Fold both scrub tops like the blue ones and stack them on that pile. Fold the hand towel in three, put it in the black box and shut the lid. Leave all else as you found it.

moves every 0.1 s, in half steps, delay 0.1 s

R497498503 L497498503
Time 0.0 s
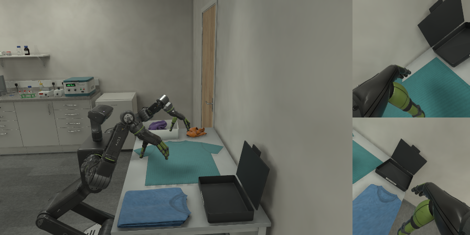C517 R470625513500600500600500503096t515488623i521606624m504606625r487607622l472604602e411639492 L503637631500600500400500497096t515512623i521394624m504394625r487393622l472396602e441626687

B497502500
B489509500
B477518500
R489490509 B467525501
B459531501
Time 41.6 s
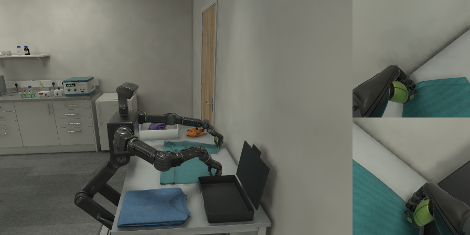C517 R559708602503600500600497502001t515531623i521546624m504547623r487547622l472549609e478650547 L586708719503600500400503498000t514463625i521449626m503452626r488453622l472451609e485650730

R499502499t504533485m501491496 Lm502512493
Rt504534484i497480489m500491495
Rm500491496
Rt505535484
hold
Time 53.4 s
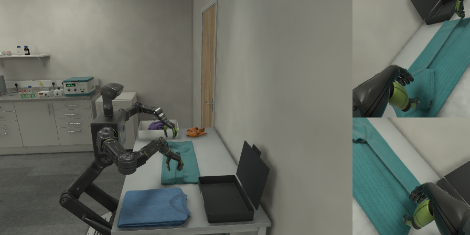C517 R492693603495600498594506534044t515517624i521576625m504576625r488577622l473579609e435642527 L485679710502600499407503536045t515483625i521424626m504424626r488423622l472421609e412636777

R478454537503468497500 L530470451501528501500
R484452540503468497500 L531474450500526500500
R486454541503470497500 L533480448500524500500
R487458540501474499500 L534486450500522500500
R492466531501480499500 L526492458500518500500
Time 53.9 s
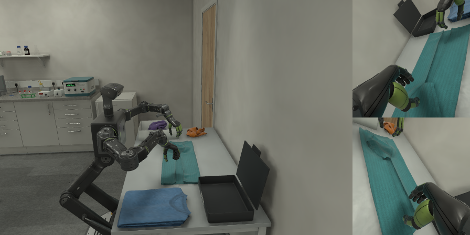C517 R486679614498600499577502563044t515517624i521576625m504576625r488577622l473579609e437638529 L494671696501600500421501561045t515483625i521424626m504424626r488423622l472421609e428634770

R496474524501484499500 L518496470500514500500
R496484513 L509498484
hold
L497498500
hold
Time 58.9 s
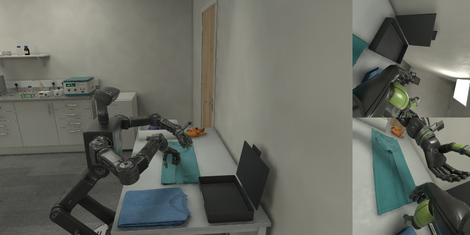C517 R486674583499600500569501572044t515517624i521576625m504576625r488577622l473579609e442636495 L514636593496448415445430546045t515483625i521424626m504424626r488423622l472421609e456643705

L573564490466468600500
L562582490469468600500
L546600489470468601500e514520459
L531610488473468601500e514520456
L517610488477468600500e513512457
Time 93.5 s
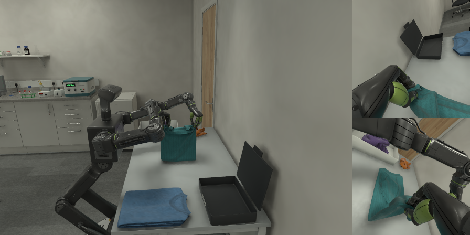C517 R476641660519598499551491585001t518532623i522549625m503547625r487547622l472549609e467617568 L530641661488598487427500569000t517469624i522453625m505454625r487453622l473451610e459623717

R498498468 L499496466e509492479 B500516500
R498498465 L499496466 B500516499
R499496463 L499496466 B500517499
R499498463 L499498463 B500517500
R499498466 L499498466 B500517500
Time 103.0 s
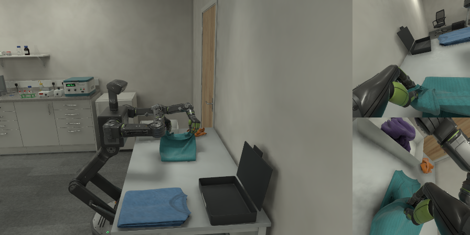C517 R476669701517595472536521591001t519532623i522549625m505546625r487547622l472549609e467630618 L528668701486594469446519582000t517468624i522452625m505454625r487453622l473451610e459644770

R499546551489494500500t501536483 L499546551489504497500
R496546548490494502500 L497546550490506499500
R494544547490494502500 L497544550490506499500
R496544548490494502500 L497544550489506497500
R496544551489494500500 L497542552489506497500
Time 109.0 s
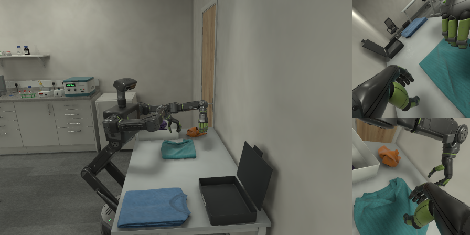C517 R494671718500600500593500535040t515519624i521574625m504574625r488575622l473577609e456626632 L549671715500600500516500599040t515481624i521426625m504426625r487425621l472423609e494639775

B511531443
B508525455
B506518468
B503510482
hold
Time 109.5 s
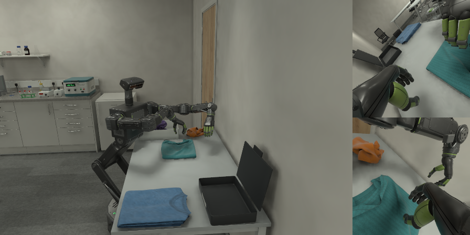C517 R504671710500600500599500517040t515519624i521574625m504574625r488575622l473577609e450626633 L557671697500600500534500594040t515481624i521426625m504426625r487425621l472423609e515639766

hold
hold
hold
hold
R494502495500508500500t500492500i500508500m500508500r500508500l500506500 L493500496t500508500i500492500m500492500r500492500l501494500
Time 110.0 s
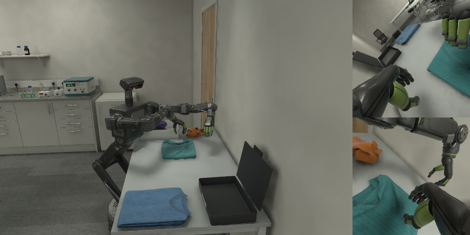C517 R504671709500600500599500516040t515519624i521574625m504574625r488575622l473577609e450626633 L557671695500600500535500594040t515481624i521426625m504426625r487425621l472423609e516639765

R485504483500516500500 L481502491501498499500
R480506475501526501500 L474506487501494499500l500494500
R475508471501532501500l500503500 L471508484503494500500l499496500
R474512470501536501500 L471512484503494500500
R474514470500538503500 L468512484503494500500l500499500
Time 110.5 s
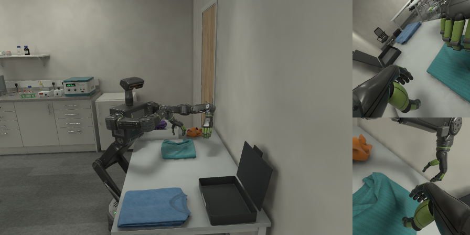C517 R501673705499600501600501498056t514511624i521582625m504582625r488583622l473583609e449626632 L553673693500600501532499595056t515488624i521418625m504418625r487417621l473416609e516641768

R474514470500536503500 L468512484501494499500
R474512470501536501500 L470512482501494499500
R472512468501536501500e497498497 L470512482501494499500
R472512468500536503500e499498499 L468512484503494500500
R474512470500536503500e500504500 L468512484503492500500
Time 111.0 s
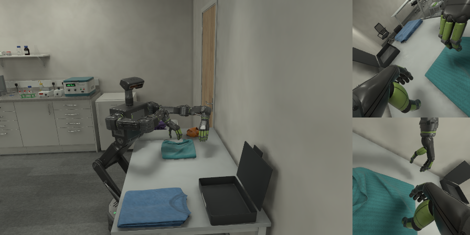C517 R494677697498600503593502465056t514511624i521582625m504582625r488583622l472585609e448627630 L546677689501600503527496596056t515489624i521418625m504418625r487417621l472415609e515645770

R474512470500536503500e499496499 L470512482
R474512470500536503500e497480500 L470514482501494499500
R474512470500536503500e496470502 L471512481501494499500
R472512468499536501500e496472502 L470510482503494500500
R472512468501536501500e493472499 L470512482503494500500
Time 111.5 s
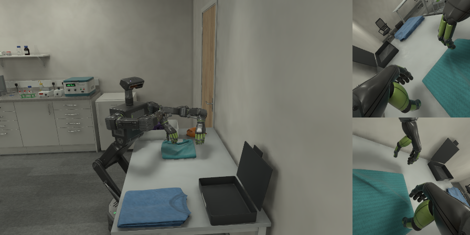C517 R488681688497600504576505435056t514511624i521582625m504582625r488583622l472585609e447624630 L538681684501600506521494598056t515489624i521418625m504418625r487417621l472415609e515647771

R474510470501536501500e493472499 L470510482503494500500
R474510470500536503500e496486499 L468512481503494500500
R472512468500536503500e494488495 L470510482501492499500
R472514468501536501500e493484496 L471512484501494499500
R478510474501530501500e494490497 L476508488500496500500
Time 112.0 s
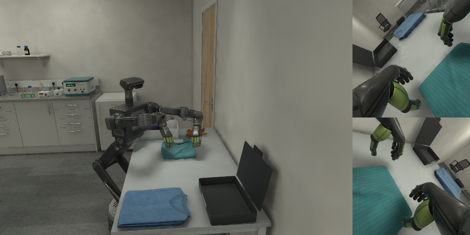C517 R481684680497600506550506414056t514511624i521582625m504582625r488583622l472585609e445618629 L531684680501600508515492599056t515489624i521418625m504418625r487417621l472415609e515648769

R484506482500520503500 L481504491500496500500
R493502490499510501500 L490502496
hold
R497498500
hold
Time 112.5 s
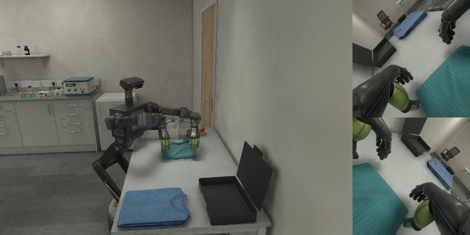C517 R478686676498600506535507406056t514511624i521582625m504582625r488583622l472585609e445617628 L527686678501600508512491599056t515489624i521418625m504418625r487417621l472415609e515649769

hold
R497506497503502500500 L496506499
R496516496503506500500 L496516499503498500500
R494530492504508501500 L494528497
R493538490504510501500 L494536497503496500500
R494542492504510501500 L496542496503496500500
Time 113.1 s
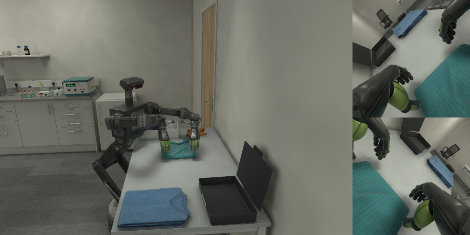C517 R477690675497600508532509406056t514511624i521582625m504582625r488583622l472585609e445620627 L527690677501600510511490599056t515489624i521418625m504418625r487417621l472415609e514650768

R496542496503506500500 L496540496e498508496
R497544497503504500500 L499542499501500499500e497512497
R497542500 L499540501
R497534500 L497534500
R499522499 L499522499
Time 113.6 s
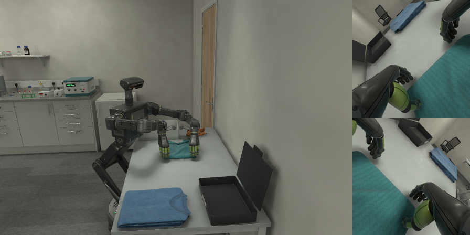C517 R477702674497599511526512404056t514511624i521582625m504582625r488583622l472585609e445628626 L527702677501599511510489599056t515489624i521418625m504418625r487417621l472415609e513655768

R497510497
hold
Rt501500500 L499498501
hold
Rt501501500
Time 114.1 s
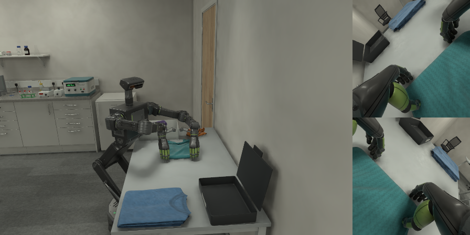C517 R477705674497599511526512404056t515511624i521582625m504582625r488583622l472585609e446630626 L527705677501599511510489599056t515489624i521418625m504418625r487417621l472415609e513656768

hold
R500500500
hold
hold
R499498499t500501500
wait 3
R497500500t499501500 L497500500
R497504500t499501501 L497504500
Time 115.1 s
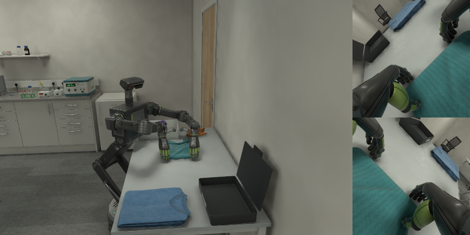C517 R477705674497599511526512404056t515511624i521582625m504582625r488583622l472585609e446630626 L527705677501599511510489599056t515489624i521418625m504418625r487417621l472415609e513656768

R497506500 L497506500
R497506500 L497506500
R499504501 L497506500
R499504501 L499506501
R497506500t500500499 L499506501
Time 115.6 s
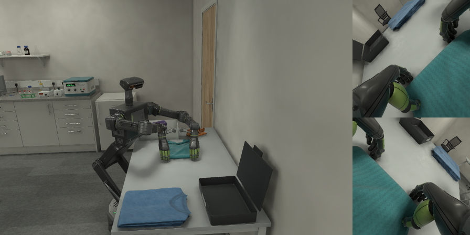C517 R477707674497599511526512404055t514512625i521582625m504582625r488583622l472585609e446631627 L527707677501599511510489599056t515489624i521418625m504418625r487417621l472415609e513657768

R497506500 L499506501
hold
Rt501500500 L499506501
hold
Ri500500501
Li501499501m501499501
hold
Rt501505500i500495500m500495500r500495500l500495500 Lt500495500i500504501m501504501r500505500l500504500
Li500505500m500505500
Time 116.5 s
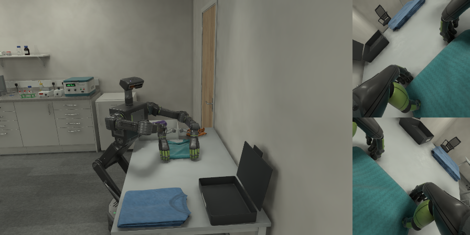C517 R477707674498599511526511404056t515511624i521582626m504582625r488583622l472585609e446631627 L527707677501599511510489599056t515489624i521418626m504418625r487417621l472415609e513657768

Rm500495500r500495500l500495500 Lm500506500r500505500l500504500
Rt500505500i500495500m500495500r500495500l500495500 Lt500495500m499506500r500505500l500504500
Ri500495500m500495500r500495500l500495500 Li500505500m500506500r500505500l500504500
Rt500505500i500495500m500495500r500494500l500495500 Li500505500m500506500r500505500l500504500
Rt500505500i500495500m500495500r500494500l500495500 Lt500495500i500506500m500506500r500505500l500504500
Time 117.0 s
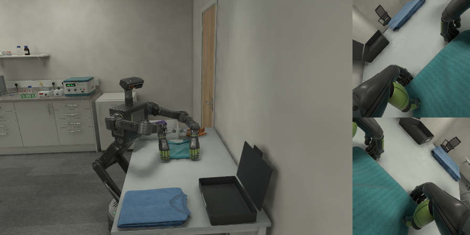C517 R477707674498599511526511404046t515515624i521578626m504575625r488575622l472577609e446631627 L527707677501599511510489599047t515486625i521422626m504426626r487425621l472422609e513657768

Ri500495500m500495500r500494500l500495500 Lt500495500i500506500m500506500r500505500l500504500
Rt500505500i500494500m500495500r500494500l500495500 Lt500495500i500506500m500506500r500505500l500504500
Rt500506500i500494500m500495500r500494500l500495500 Lt500494500i500506500m500506500r500505500l500504500
Ri500494500m500495500r500494500l500495500 Li500506500m500506500r500504500l500505500
Rt500507500i500494500m500495500r500494500l500495500 Lt500493499i500506499m500507499r500504500l500505500
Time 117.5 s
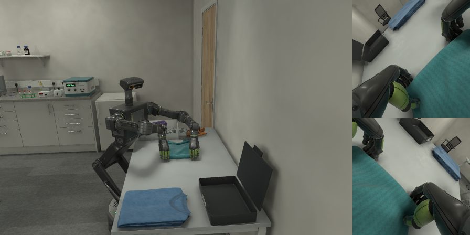C517 R477707674498599511526511404038t515517625i521571626m504568625r488566622l472569609e446631627 L527707677501599511510489599038t515485625i521429626m504434626r487432621l472428609e513657768

Rt500508500i500494500m500495500r500494500l500495500 L497506500t500497499i500507499m500507499r500505500l500505500
Rt500503500i500494500m500495500r500494500l500495500 Li500506500m500507499l500505500
R497506497i500493500m500494500r500494500l500495500 Lm500506499r500505500l500505500
Ri500493499m500494499r500494499l500495500 Li500504500m500506499r500505500l500506500
Ri500493499m500494499r500494499l500494500 L499506501i500506500m500506500l500506500
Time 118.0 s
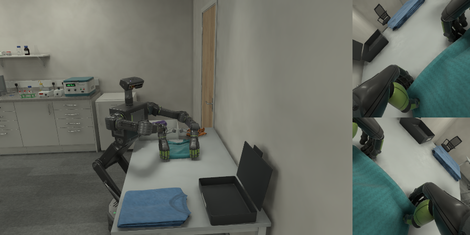C517 R477707674497599512526512404030t515517625i521564626m504561626r488557622l472561609e446631626 L527707677501599512510488599031t515485624i521437626m504443626r487439621l472435609e513657768

Ri500493499m500494499r500494500l500494500 Li500506500r500505500l500506500
Rm500495500r500495500l501494500 Li500506500m500506500r500505500l500506500
Rt500504499i500495500m500495500r500495500l501494500 Li500507499m500507499r500505500l500506500
Ri500495500m500495500l501495500 Li500507499r500505500l501506500
Ri500494500m500495500 Li500507499r500505500l501506500
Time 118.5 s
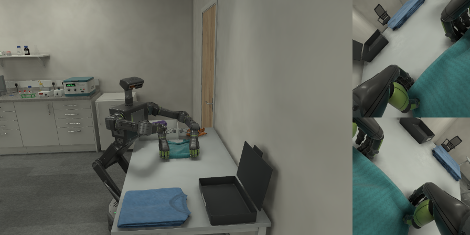C517 R477707674497599512526512404023t515517625i521556626m504553625r487549622l472553609e446632626 L527707677501599512510488599025t515486624i521444626m504449627r487446622l472445610e513657768

Ri500493499m500495500 Li500506499r500505500
Ri500492498 L499504501i500506498r500504500
R496502502t501520498i499492497m500496498 L499502501t501486499i499505498m500504498
Rt503534492i498486494m501493496 Lt502472495i498511495m501508496
R497502500t505546484i497480490m501489494 Lt504459489i497517492m501511494
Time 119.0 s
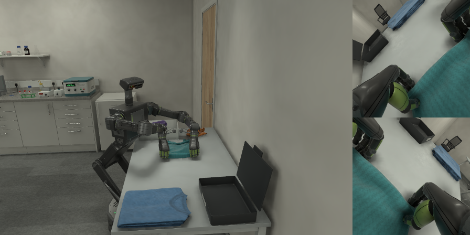C517 R477707674497599512526512404016t515518625i522549625m504548626r487547622l473549609e446632626 L526707677501599512510488599021t514486624i522450625m504451626r487453622l473451610e513657768

Rt505543482i497480490m501488494 Lt505456484i498520490m502512493
R497504497 Lt504462485i498519491
Rt505541482i497479489 Lt504462484i497520490m499510494
Rt505542481 L500504500t504461484i497521489
Lt505460483
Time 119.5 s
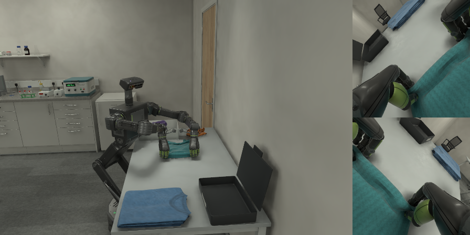C517 R477707674497599512526512404005t515527624i521547624m505548626r487547622l473549609e446631626 L526707677501599512510488599005t515474624i520453624m503454625r487453622l473451610e513657768

Rt505542481
R497498500497500500500 L499498501t505459483
R497488500 L499486501497500500500
R499474501496500499500 L500472503494498500500
R497460503491500497500 L500458503492498500500
R496450504491500497500 L499450504492500500500t505460482
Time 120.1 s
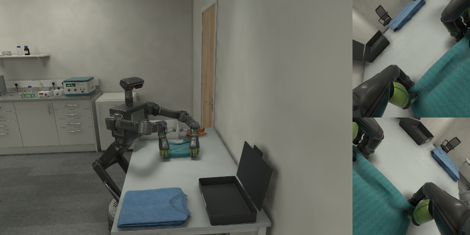C517 R477704674498599510526511404004t516529624i521548625m505548626r487548622l473549609e446630627 L527705677501600510509490599005t515473624i521453625m503453625r487453622l473451610e513657769

R497448503491498497500 L499446504492500500500
R499450501491498497500 L499446504492500500500
R499450501493500499500e500456514 L500446503492500500500
R499456501493502499500e501448520 L500456503494500500500
R499466501493500499500e501456520 L499466501496500502500
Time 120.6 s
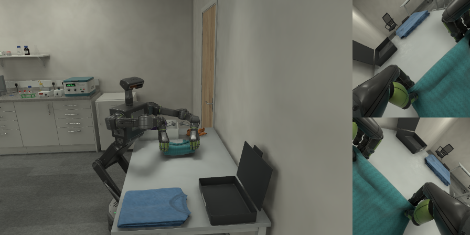C517 R478691675500600503527503404004t516530624i521549625m505548627r487548622l473549609e447621630 L527691678500600502509498600005t515473624i521453625m503453626r487453622l473451610e514653773

R496480502e499474510 L497478500
hold
hold
R499498499
hold
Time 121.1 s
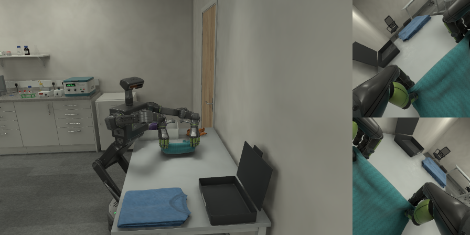C517 R478687675500600499527499404004t516530624i521549625m505549627r487548622l473549609e447614633 L527687679500600500509500600005t515473624i521453625m502453626r487453622l473451610e514651774

hold
hold
hold
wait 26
R499482501496500499500e499474513 L499482504496498499500
R499464504490498499500e498450528 L497464509490496499500
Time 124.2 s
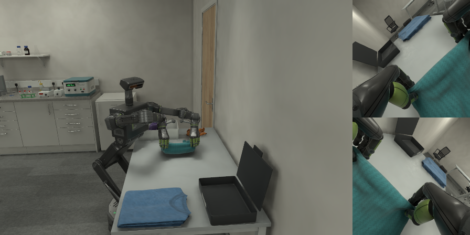C517 R478687675500600499527499404004t516530624i521550625m505549627r487548622l473549609e447614633 L527687679500600500509500600005t515473624i521453625m502453626r487453622l473451610e514651774

R499442510486498498500e494434538 L499440516484496496500
R499430510483496498500e491434541 L501426520482496496500
R500422508480496498500 L502420518480496498500
R502424507480496498500e495468526 L502420513479496499500
R503424503480494498500e496484516 L503420506480494498500
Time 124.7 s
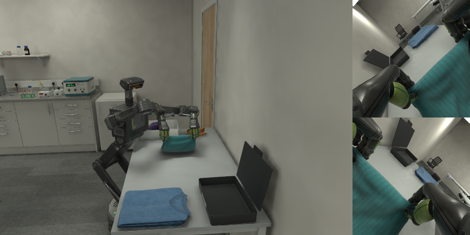C517 R479670677502599484530484406004t516531624i521550625m505549627r487548622l473549609e445599642 L528670682502599484505516599005t515472624i521452625m502453626r487453622l473451610e513648782

R506422500480492498500 L504420501482492496500
R505420494482492496500e479456519 L504420501482492496500e500476514
R505422491484492496500e469446518 L504418501483492498500
R508424486484492496500e465446514 L504422501483492498500
R509426481484492496500e458444515 L507426498484490496500
